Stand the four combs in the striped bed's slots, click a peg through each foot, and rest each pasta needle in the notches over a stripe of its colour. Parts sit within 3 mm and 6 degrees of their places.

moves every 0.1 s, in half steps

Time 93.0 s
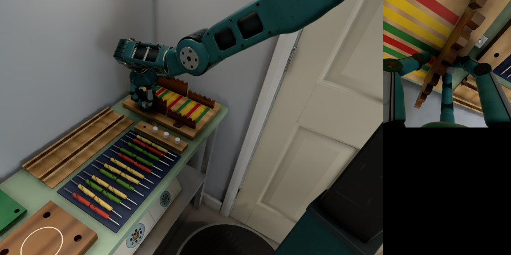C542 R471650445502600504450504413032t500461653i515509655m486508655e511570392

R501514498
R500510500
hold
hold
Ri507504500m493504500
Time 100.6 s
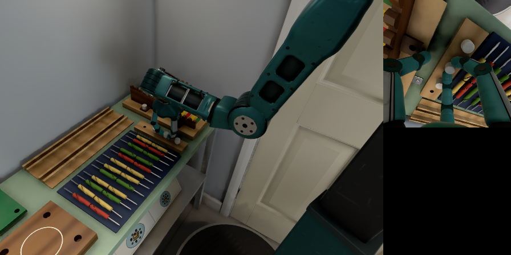C542 R494655411501600500449500414032t500461653i514508654m485509654e543593366

hold
hold
hold
R500498500
R500492500
R499482502
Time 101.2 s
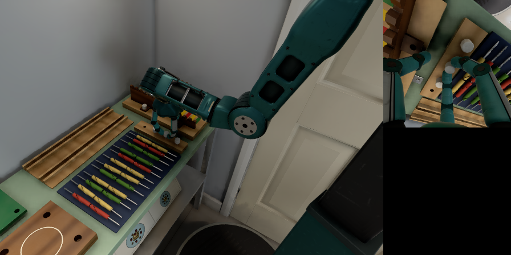C542 R494654411500600500449500414031t500461653i514508655m485509655e544593366

R499474502
R499470502
R499470502
R499480502
R500492500
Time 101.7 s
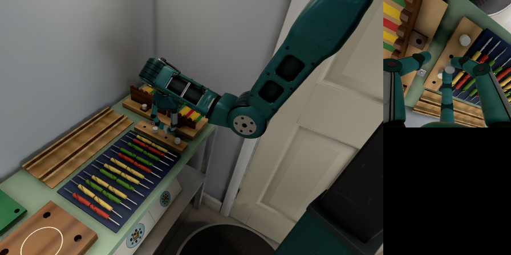C542 R494648411500600500449500414031t500461653i514508655m485509655e543593366

hold
hold
R506484509
R513468520
R526464542503500500500
R537472561505500496500
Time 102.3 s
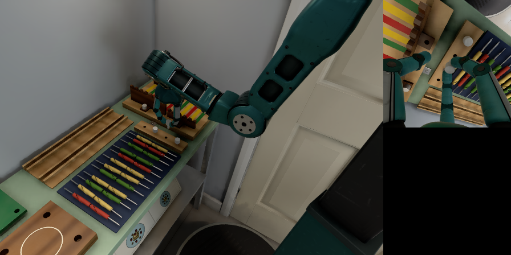C542 R496643414500600500449500414031t500461653i514508655m485509655e544593367

R542492564505500496500
R536512552504500498500
R523532530
R507536510
R500524500
